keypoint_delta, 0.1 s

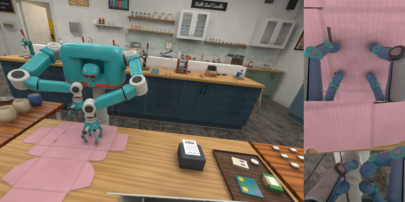R -463 546 829, -2 100 -4, -63 2 78, 6, tips 0 1 123, 19 0 91, 0 19 91, -19 0 91. L -301 571 654, 0 100 0, -72 0 -69, 64, tips 0 40 123, 40 0 123, 0 -38 123, -40 0 123. Base. Camera 1387, 4 41 91, 100 -9 0

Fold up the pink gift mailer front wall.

R499501503506499498494499499t500500500i500500500m500500500r500500500 L501503503496500497503500504i499500500m500495501r500500501 B500500500
